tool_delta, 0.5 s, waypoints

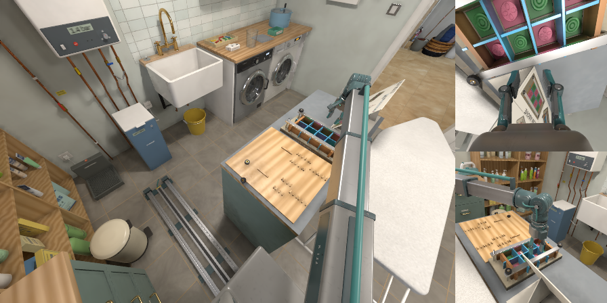R 600 624 725, 4 100 8, -45 -5 89, 42. Base. Camera 1613, 0 79 62, 100 0 0

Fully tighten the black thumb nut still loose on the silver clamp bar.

R523591502500505380500
